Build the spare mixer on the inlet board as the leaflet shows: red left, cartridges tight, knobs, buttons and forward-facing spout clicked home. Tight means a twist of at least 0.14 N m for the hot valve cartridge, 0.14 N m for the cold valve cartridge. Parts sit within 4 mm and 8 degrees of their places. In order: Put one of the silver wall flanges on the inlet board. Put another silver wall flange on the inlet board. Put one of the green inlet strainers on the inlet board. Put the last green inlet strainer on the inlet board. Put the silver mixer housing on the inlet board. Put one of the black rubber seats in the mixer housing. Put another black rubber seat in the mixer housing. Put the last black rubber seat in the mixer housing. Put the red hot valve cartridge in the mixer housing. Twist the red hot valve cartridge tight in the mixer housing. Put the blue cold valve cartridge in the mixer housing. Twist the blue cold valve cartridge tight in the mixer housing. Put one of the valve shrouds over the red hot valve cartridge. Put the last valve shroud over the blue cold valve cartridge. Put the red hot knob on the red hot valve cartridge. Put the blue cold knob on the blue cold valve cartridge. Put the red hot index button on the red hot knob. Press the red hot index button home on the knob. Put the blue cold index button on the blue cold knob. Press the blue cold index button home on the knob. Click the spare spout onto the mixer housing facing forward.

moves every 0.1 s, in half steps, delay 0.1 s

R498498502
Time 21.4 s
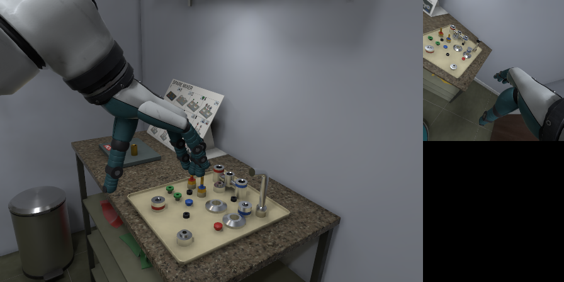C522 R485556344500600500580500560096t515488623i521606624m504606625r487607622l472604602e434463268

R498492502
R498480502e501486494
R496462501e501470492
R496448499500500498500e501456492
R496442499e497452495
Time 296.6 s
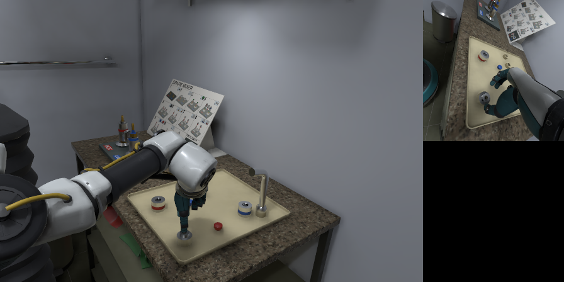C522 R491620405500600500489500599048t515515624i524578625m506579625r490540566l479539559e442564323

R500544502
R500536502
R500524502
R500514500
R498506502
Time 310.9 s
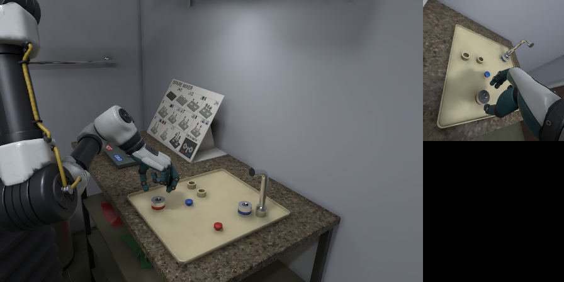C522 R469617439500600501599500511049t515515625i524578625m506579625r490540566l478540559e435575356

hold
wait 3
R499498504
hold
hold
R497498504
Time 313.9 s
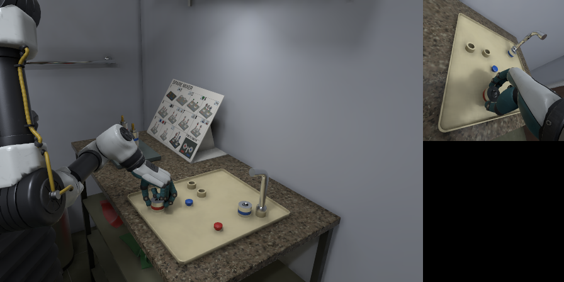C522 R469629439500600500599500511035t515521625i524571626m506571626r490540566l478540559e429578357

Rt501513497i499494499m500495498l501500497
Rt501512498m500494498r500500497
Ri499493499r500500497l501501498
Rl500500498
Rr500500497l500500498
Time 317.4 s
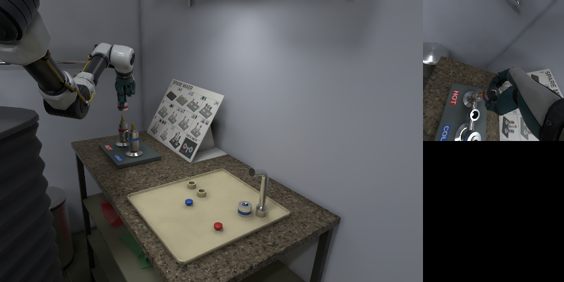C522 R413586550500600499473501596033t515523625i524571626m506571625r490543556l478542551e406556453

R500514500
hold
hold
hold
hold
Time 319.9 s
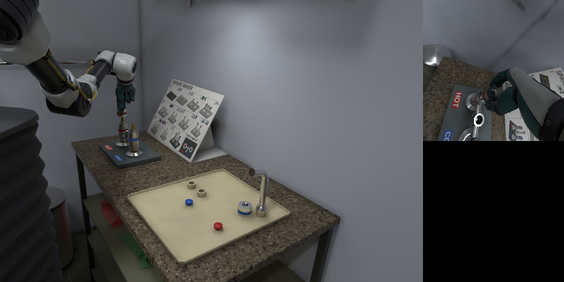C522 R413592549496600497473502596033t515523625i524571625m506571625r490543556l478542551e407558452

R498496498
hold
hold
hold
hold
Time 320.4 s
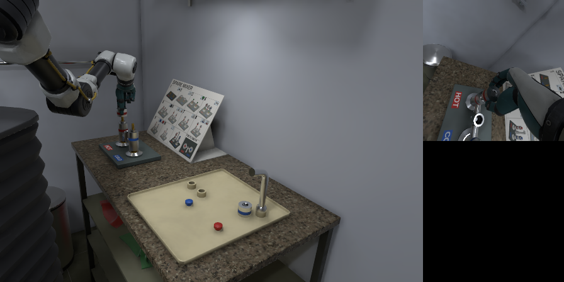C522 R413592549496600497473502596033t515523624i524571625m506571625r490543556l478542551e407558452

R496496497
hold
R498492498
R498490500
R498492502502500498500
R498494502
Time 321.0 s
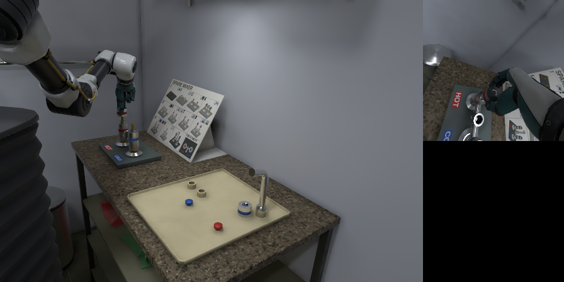C522 R413592549496600497473502596033t515523624i524571625m506571625r490543556l478542551e407557452

R498496500
hold
R498502498
R498506498
R498508498
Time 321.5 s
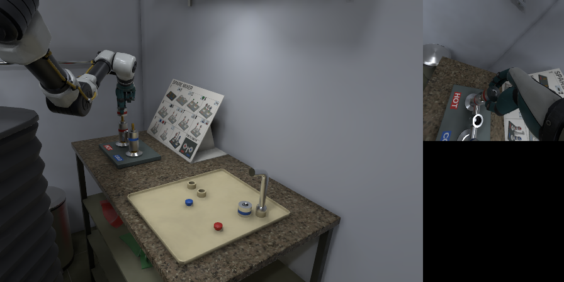C522 R413592550497600498473501596033t515523624i524571625m506571625r490543556l478542551e407557452

R498508498
R498508498
R498508498
R498506500502500500500
R496508497
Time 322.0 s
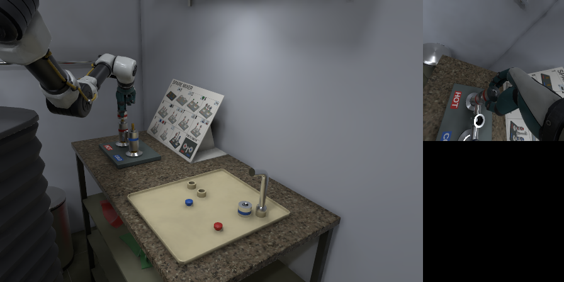C522 R413596550497600498472501596033t515523624i524571625m506571625r490543556l478542551e407558452

R498508498
R498506498
R498504500
R496504497
R498496498
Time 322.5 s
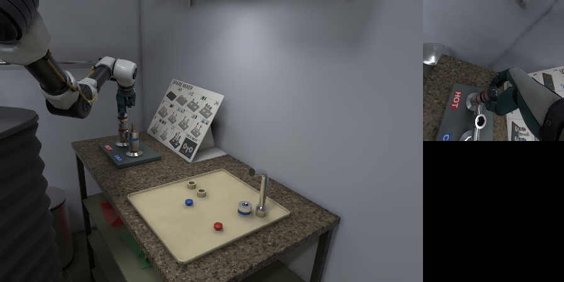C522 R413597550497600499472500596033t515523624i524571625m506571625r490543556l478542551e407559451

hold
hold
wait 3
R496494497
hold
hold
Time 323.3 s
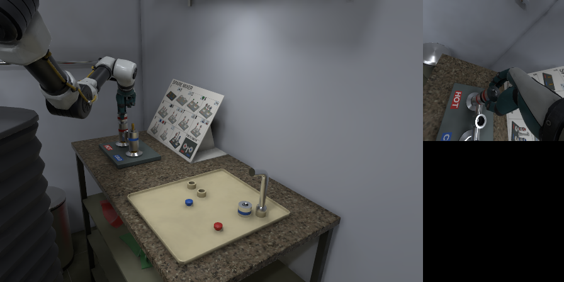C522 R413597550497600498473501596033t515523624i524571625m506571625r490543556l478542551e407559451

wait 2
Rt500506499i499497500m500498499
Rt500499500i500499500m500499500
Rt500498500i500502500m500502500
R498494500t500496500i500504500m500504500
Rt500493500i500508500m500507500r500499502l500499501
R498496498i500505500r500498504l500500503
Rr500499503l500499504
Rt500499500r500499506l501497504
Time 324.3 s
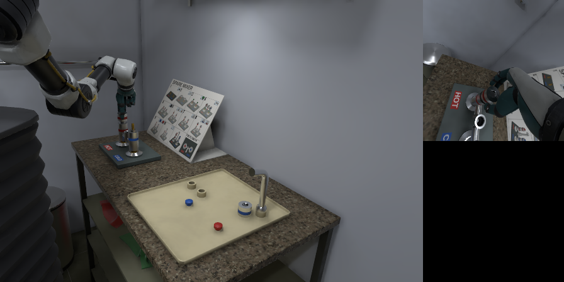C522 R413597550497600498472501596048t515516624i524578625m506578625r490542558l478541552e407558451

R498496498i499500500l501498505
R498492498r500499505
R498484498r500500502l500500502
R496478497r500500502l500500501
R501470494500504500500l500500501
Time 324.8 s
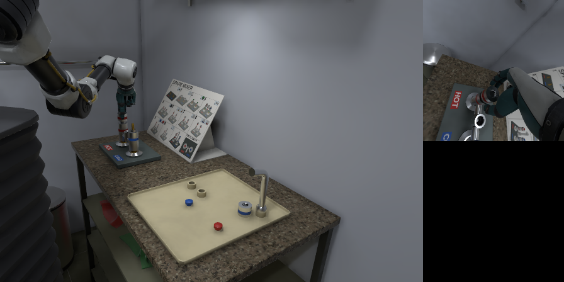C522 R413595550497600498473501596049t515515624i523579625m506579625r490540565l479539559e407558451

R511460486500510500500
R530458469502514500500
R554472449502516500500
R566486438504530501500
R561492442508552503500
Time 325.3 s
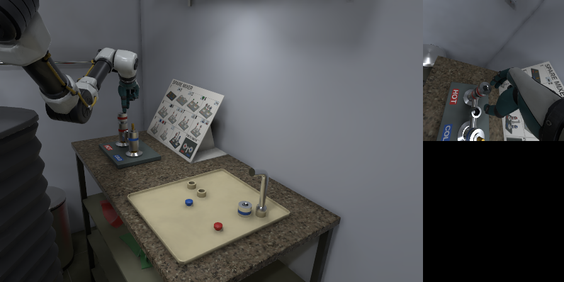C522 R419588544496600500481499598049t515515624i523579625m506579625r490540566l479539560e409563447

R559496443510566504500
R566498435510568504500
R578498426510564504500
R585498420508562503500
R590498416508560501500
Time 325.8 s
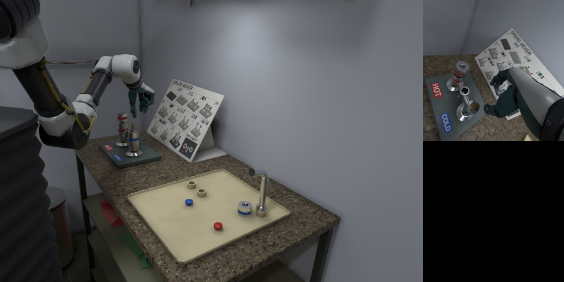C522 R438587528495599511533492594049t515515624i523579625m506579625r490540566l479539560e412575431

R590498414508560501500
R588498416508560501500
R588498416508562503500
R590498418508560503500
R590498418508560501500
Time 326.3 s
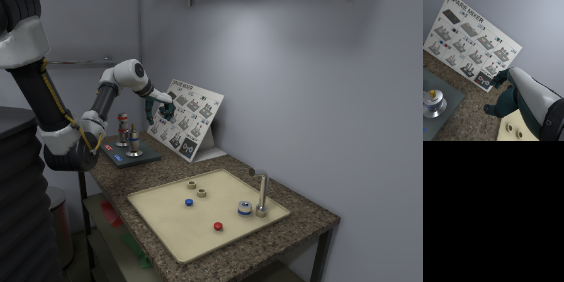C522 R461587507501598519577487562049t515515624i523579625m506579625r490540566l479539560e424581414

R590498418508560501500
R588498418508560503500
R590498418508560503500
R590496418508560501500
R590496418508560501500
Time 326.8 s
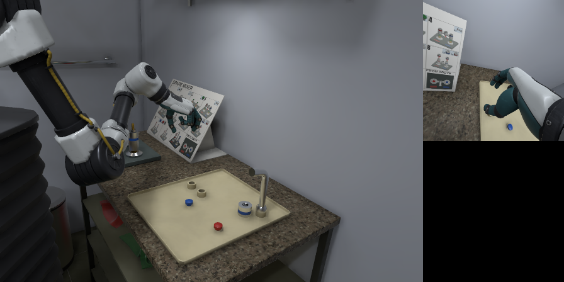C522 R485588486509597524598487514049t515515624i523579625m506579625r490540566l479539560e444579399

R587496420508560503500
R585498424508562503500
R578498428508564503500
R568498439510568504500
R556500449510574504500
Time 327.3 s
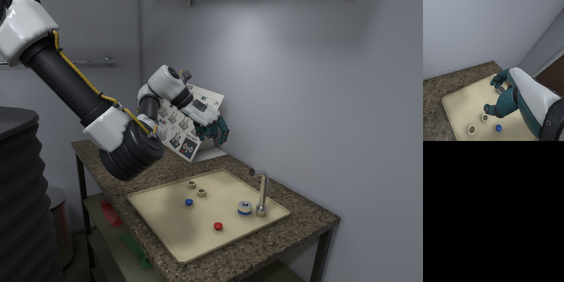C522 R508588465520595524591491459049t515515624i523579625m506579625r490540566l479539560e467564387

R553512451510566504500
R563534444506546501500
R560558448504532501500
R539580464504528501500
R513584486504526501500
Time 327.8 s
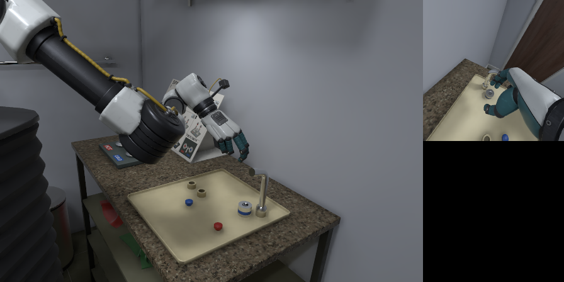C522 R525595451529594518561497420049t515515624i523579625m506579625r490540566l479539560e476555385

R498574500502524500500
R493552505502518500500
R495532503502512500500
R498516500
R498504498500502500500
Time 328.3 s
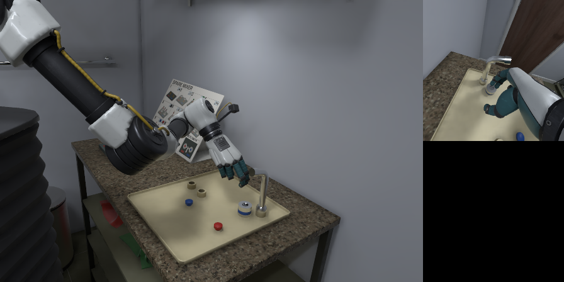C522 R527612449531594515545500410049t515515624i523579625m506579625r490540566l479539560e466565392

R498498500
hold
hold
hold
hold
hold
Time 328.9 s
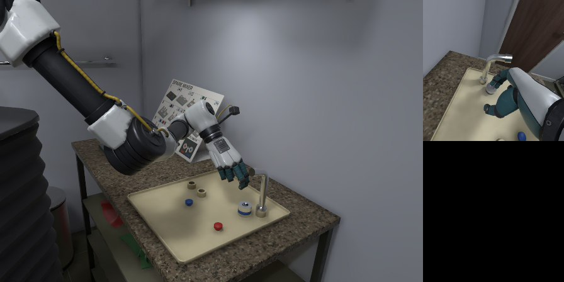C522 R527613449531594515544500410049t515515624i523579625m506579625r490540566l479539560e466566393

R498496502
hold
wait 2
R503512496500510500500
R510526492500518500500
R514528480500514500500
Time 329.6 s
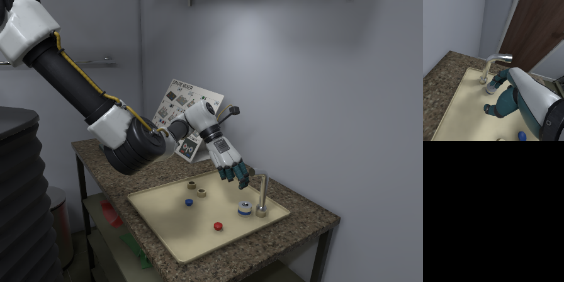C522 R527614449531594514542500409049t515515624i523579625m506579625r490540566l479539560e465566394

R514524468
R513522460
R511522459
R510526467
R506530477
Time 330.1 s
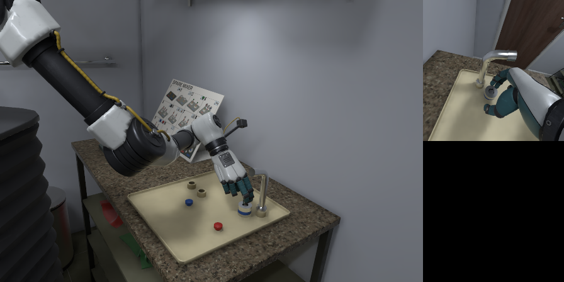C522 R531621441532594512536500407049t515515624i523579625m506579625r490540566l479539560e466565391

R500528488
R499522496
R498514502
R498506502
hold
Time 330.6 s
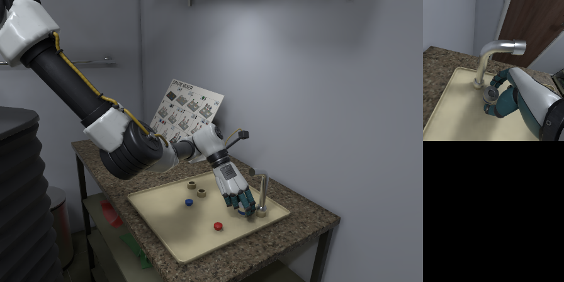C522 R532628438532594512536500407049t515515624i523579625m506579625r490540566l479539560e464567390

hold
Rt500505500i500495500m500495500
hold
Rt500505500i500495500m500495500
Rt500505500i500495500m500495500
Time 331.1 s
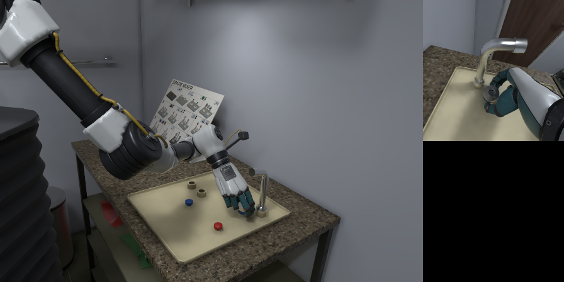C522 R532629438532594512536500407041t515519625i523574625m506575625r490540566l479539560e464567391

Rt500504500m500495500
Rt500501500i500498500m500494500
Rt501504499m500499499
Rt501509498i500497499m500498498r500500498l500500498
Rt501510498m500498498r500500497l501500497
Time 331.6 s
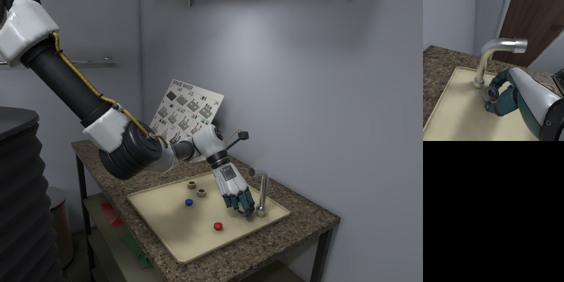C522 R532629438532594512536500407036t515521624i524572625m506571626r490540566l479539559e464567390

Ri500496499m500496499
Ri499495499m500495499r500500497l501501497
Rr500500497
Rt500508499l500500498
Rr500500497l500500498
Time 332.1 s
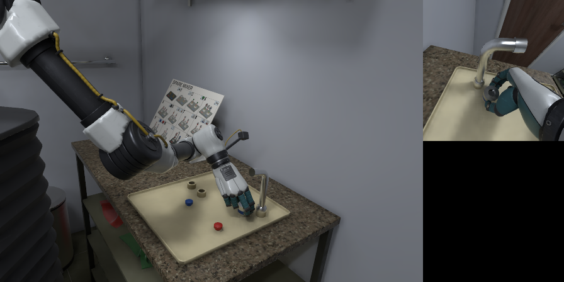C522 R532629438532594512536500407035t515522624i523572625m506571625r491540561l479540555e464567391

R498490500
R498484500m500496499r500501497l500501498
R498474500
R495468503
R493464515r499501498l500501499
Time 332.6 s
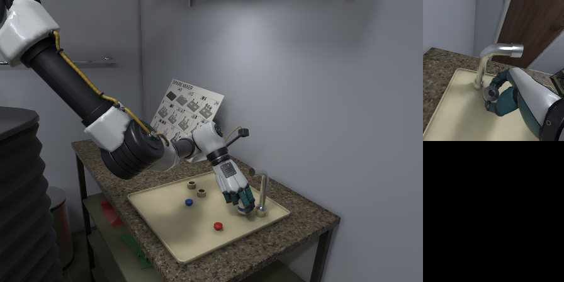C522 R532625438532594512536500407035t515522624i523571625m506571625r491541558l479541552e466566389

R489466529
R486468536
R483470538
R483472540
R481472539
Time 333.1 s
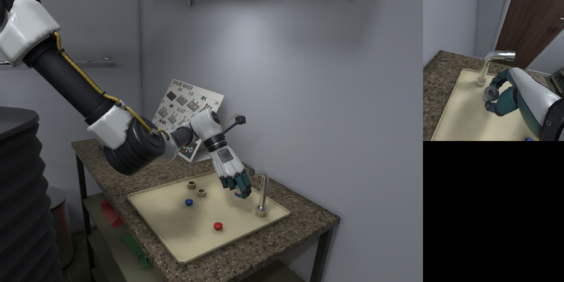C522 R529618446532594512536500407035t515522624i523571625m506571625r490542556l478542551e465566393

R469470537500490500500
R457462537500476498500
R440454542500464498500
R426444552500458500500
R418438561500454500500
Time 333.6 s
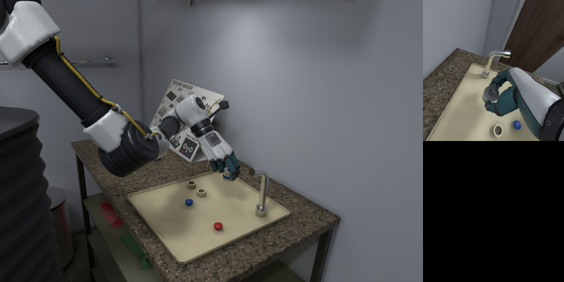C522 R517607458529594519556499417035t515522624i523571625m506571625r490542556l478542551e460570396

R413436566500450500500t500510498r500501499
R413440566500452500500t500511498i500495499m500495499
R413444568500454500500t501512497i500494499
R410448572502452500500r500501500
R408456571500448500500m500494498
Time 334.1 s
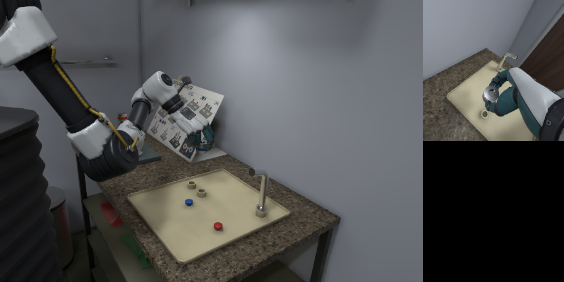C522 R496594474519594528583499444034t514522624i524571625m507571625r490543556l478542551e450576401

R406466571500440500500t501511498
R408476571500430500500
R408486571500424500500
R408492573502424500500
R403496576502424500500
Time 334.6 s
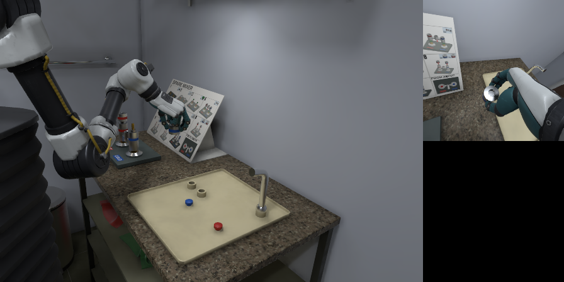C522 R469588495498594534600500507034t514522624i524571625m507571625r490543556l478542551e428582410

R403496576502426500500
R401498578500426500500
R403498578500428500500
R408498575502432500500
R415498568502436502500t502512498i499494499
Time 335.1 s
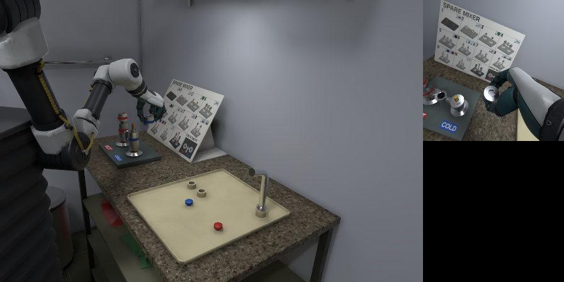C522 R447587513480594527579499561034t514522624i524571625m507571625r490543556l478542551e417581417

R429498557500446502500
R446498543500458500500
R463500528500472500500
R477498514502484502500
R487496506
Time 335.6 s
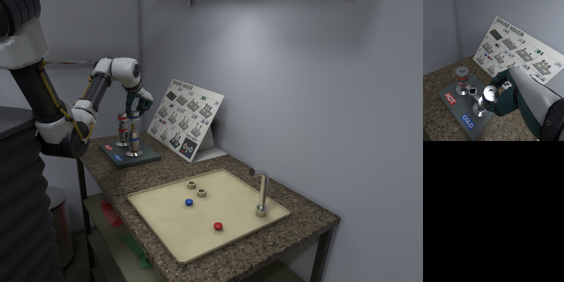C522 R432588525471594517550500587034t515522624i524571625m507571625r490543556l478542551e413577427

hold
R498496498500500500500
hold
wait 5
R497498495
hold
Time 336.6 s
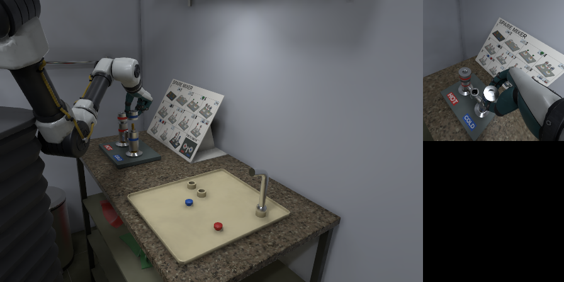C522 R431588526470594517549500587034t515522624i524571625m507571625r490543556l478542551e413577427

hold
hold
R498498498
R499502496502500500500
R499506492504500503500
R499506492504500503500
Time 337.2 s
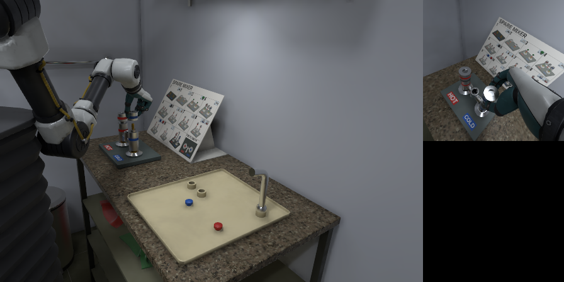C522 R431588525470594517549499587034t515522624i524571625m507571625r490543556l478542551e413578426

R499506494
R499508496502500500500
R498510498
R498508498
R498508498
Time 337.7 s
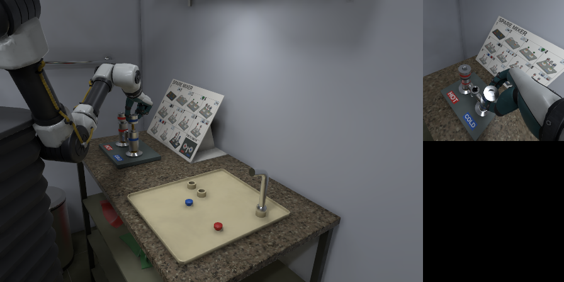C522 R431591524469593519549498587034t515522624i524571625m507571625r490543556l478542551e414579423

R496508497
R496508497
R498496498
hold
hold
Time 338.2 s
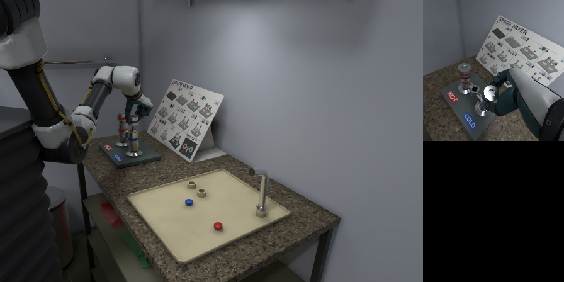C522 R431592524469593520549498587034t515522624i524571625m507571625r490543556l478542551e414579422

R496498499
hold
hold
Rt501508499i499495499m499497500l500500499
R496494499
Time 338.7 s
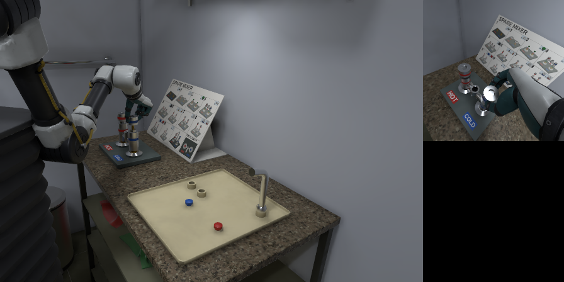C522 R431592524469593519549498587034t515522624i524571625m507571625r490543556l478542551e414579423

R496492499
R498492502502500500500m500497499
R499494504
hold
R498498500
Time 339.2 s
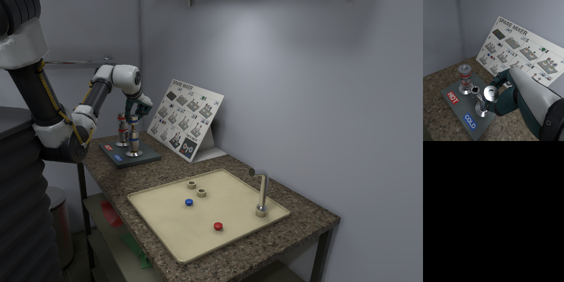C522 R431592525468593520549498587034t515522624i524571625m506571625r490543556l478542550e414579423

R496500497
R496506497
R498508498
R498508498
R498506500
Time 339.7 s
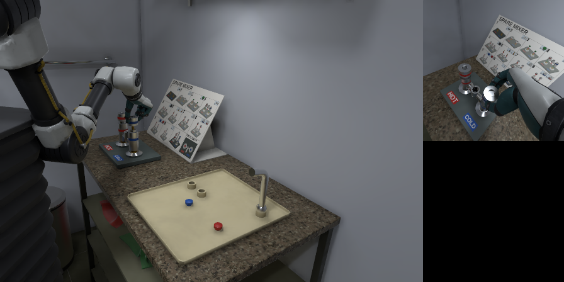C522 R431593525468593520549498587034t515522624i524571625m506571625r490543556l478542550e414579422

R498508500
R498508498
R498508498
R498506500
R498506500
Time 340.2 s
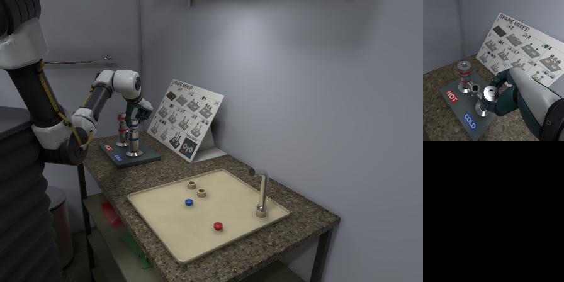C522 R431596525468593520549498587034t515522625i524571625m506571625r490543556l478542550e414580422

R496506497
R496506497
R498496500t499510498
Ri499494499m501496499
hold
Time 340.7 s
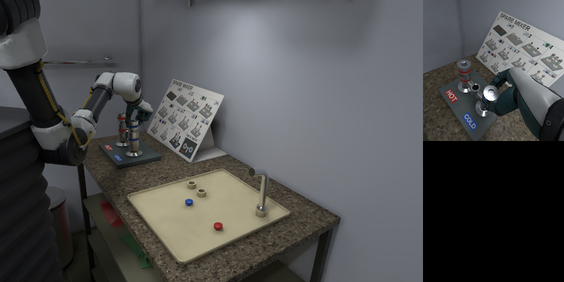C522 R431597525468593520549498587034t516522624i524571625m506571625r490543556l478542550e414580421

R498496498
hold
hold
R498494498t499511498
Rt499512498i499493499
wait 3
Rt500506499i500496499m500498499
Rt500499500i500499500m500499500
Rt500498500i500502500m500502500
Rt500496500i500504500m500504500
Rt500493500i500508500m500508500r500499502l500499501
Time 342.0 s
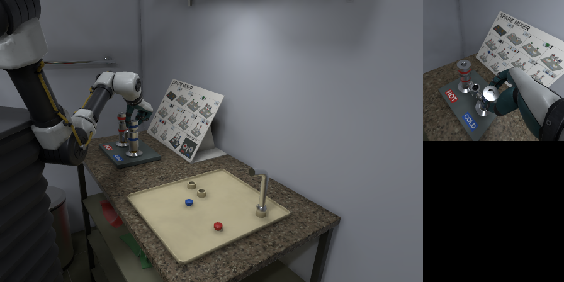C522 R431597525468593520549498587038t516520625i524573626m507572625r490543556l478542550e414580421

R496496497i500506500r500500504l500499503
Rt500497500i500503500m500503500r500499504l501497504
Rr500497504l501499506
R498496500r500497504l501499503
R498492500r500499505l501499503
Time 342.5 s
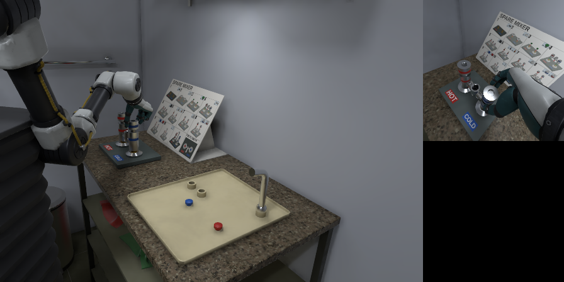C522 R431597525468593520549498587050t515514625i524579626m507579625r490541561l479539555e414580421

R498486500l500500502
R498478498r500500502l500500502
R506476491r500500501
R522476478l500500501
R546480459499496496500t500505500i500495500m499495500
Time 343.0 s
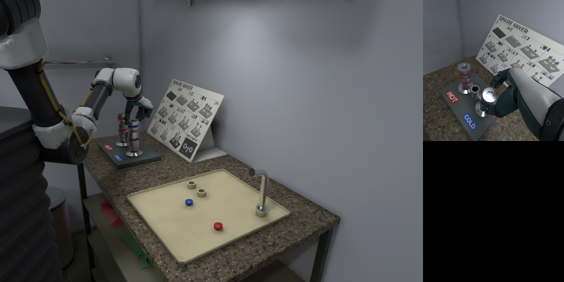C522 R432593524468593520549498587050t515514625i524579626m507579625r490540565l479539559e414580422

R567486443494488487500
R581492431491480480500t499505500i500494500m500495500
R586494426491480480500t499505500i500495500m500496500
R588496424493482483500t500504499i500497499m500498499
R589496422493482483500t500503500i500498500m500498500
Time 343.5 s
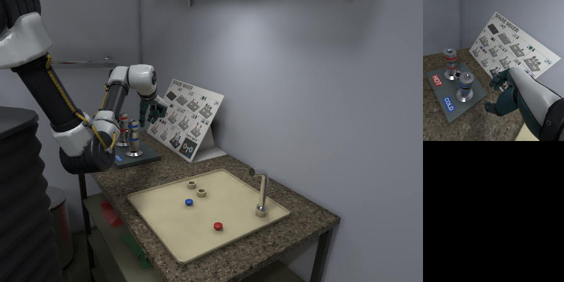C522 R452591508479597512537497593036t515521625i524572626m506572625r490540566l478539559e443578405

R587496424493482483500t500501500
R579496431493484483500
R574500436493484483500
R569510441493484484500
R567522443493484484500
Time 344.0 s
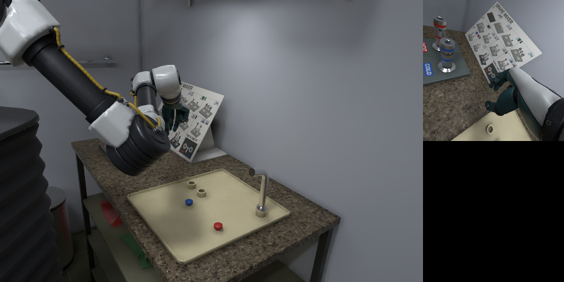C522 R475592489494600503522498598033t515523625i524571626m506571625r490540566l478539559e477553382

R557546453496488489500
R541576465499494494500
R526594478
R510592492
R500574500
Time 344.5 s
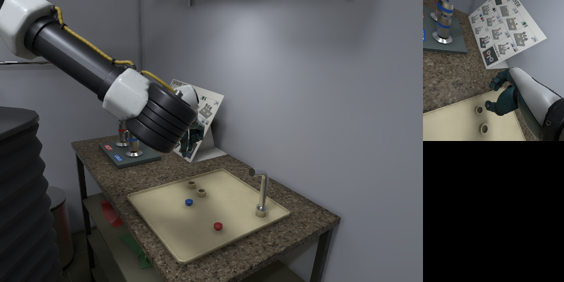C522 R486606479500600501515499599033t515523625i524571626m506571625r490540566l478539559e480547375

R495554503
R498530502
R498512502
hold
hold
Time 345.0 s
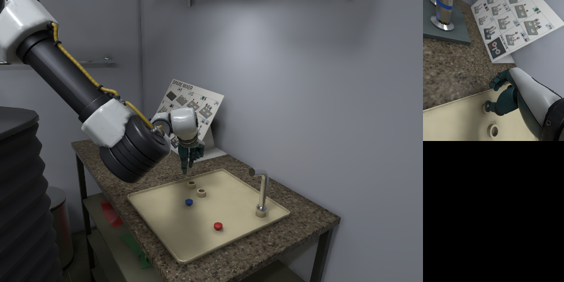C522 R487619479500600501515499599033t515523625i524571626m506571625r490540566l478539559e470561376

R498496500
hold
hold
R500496502
hold
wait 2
